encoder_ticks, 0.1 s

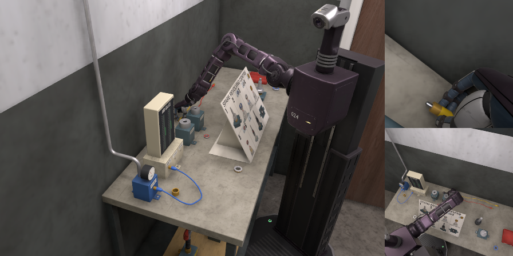R joints 20 103 -78 95 -156 22 -59, 266 -604 12, 5 6 -100, 51 -86 -2, 9, tips 12 29 104, 20 49 105, 6 51 104, -8 34 52, -17 33 47. Torso joints 703. Base. Camera 1048 589 878, -49 -68 -54, -81 58 1
2272,3223,1163,3125,272,2294,1374,9,12,29,104,20,49,105,6,51,104,-8,34,52,-17,33,47,703,0,0,2048

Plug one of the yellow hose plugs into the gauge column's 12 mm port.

2271,3221,1163,3124,274,2293,1373,0,14,46,98,18,39,102,5,44,102,-8,34,51,-17,33,45,703,0,0,2048
